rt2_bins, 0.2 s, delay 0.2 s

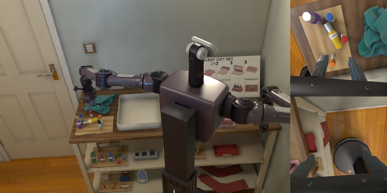R 359 -256 145, 0 0 -100, -81 -58 0, 110. L 17 760 153, 0 0 -100, 95 32 0, 45. Base. Camera -945 -507 1440, 60 50 -63, 58 -81 -9

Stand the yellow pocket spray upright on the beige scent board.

0 128 128 128 128 128 128 0 121 134 131 128 128 155 143 128 128 128
